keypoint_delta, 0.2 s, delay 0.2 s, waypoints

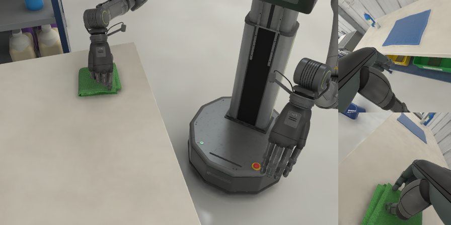R -221 1085 1131, 0 100 0, 15 0 -99, 18, tips 18 30 148, 18 81 149, 7 52 88, -12 48 79, -25 46 71. L 307 918 674, 0 100 0, 48 0 87, 114, tips 18 13 147, 25 -124 148, 5 -124 149, -15 -125 145, -33 -123 122. Camera 1120, 1 74 67, 100 -1 0

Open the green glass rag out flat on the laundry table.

R510500480500500505500500495t500501500i500500500m500499500r500500500l500500501 L500500500500501500500501500
